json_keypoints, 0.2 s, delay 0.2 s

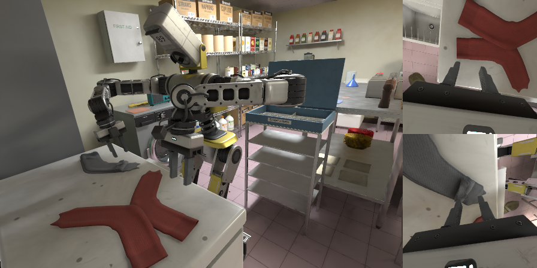R 422 -81 925, -15 14 -98, -99 0 15, 38. L 442 349 983, 18 1 -98, 2 -100 -1, 45. Base. Camera 717 722 1266, -66 -67 -34, -70 71 -6
{"right": {"points": [439.6, -97.8, 1042.7, 450.2, -81.5, 920.8, 393.1, -81.4, 929.6]}, "left": {"points": [420.8, 348.1, 1101.3, 442.6, 316.7, 983.0, 441.2, 381.8, 983.4]}, "base": [0.0, 0.0, 0.000]}

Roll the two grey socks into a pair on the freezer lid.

{"right": {"points": [415.2, -68.5, 1042.7, 438.0, -65.4, 921.7, 383.5, -76.3, 924.0]}, "left": {"points": [421.0, 348.3, 1101.5, 442.7, 316.8, 983.2, 441.4, 381.9, 983.5]}, "base": [-0.1, 0.0, 0.000]}
